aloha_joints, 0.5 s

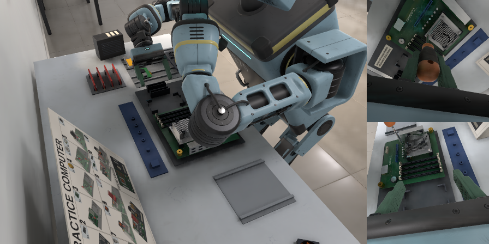R joints 80 65 -50 129 -68 56 -41, 397 -137 130, 0 82 -57, 100 1 0, 90. L joints 118 12 -61 121 102 -115 -132, 331 26 212, 1 0 -100, 90 44 0, 31. Torso joints 354. Base. Camera 659 735 732, -29 -69 -66, -92 40 -2
[2.058, 0.201, -1.072, 2.114, 1.788, -2.013, -2.312, 0.29, 1.396, 1.138, -0.873, 2.250, -1.194, 0.979, -0.712, 0.82, 0.354, 0.000, 0.000, 0.000]

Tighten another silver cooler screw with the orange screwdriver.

[2.065, 0.200, -1.067, 2.110, 1.796, -2.015, -2.308, 0.00, 1.396, 1.138, -0.874, 2.250, -1.194, 0.978, -0.712, 0.82, 0.354, 0.000, 0.000, 0.000]
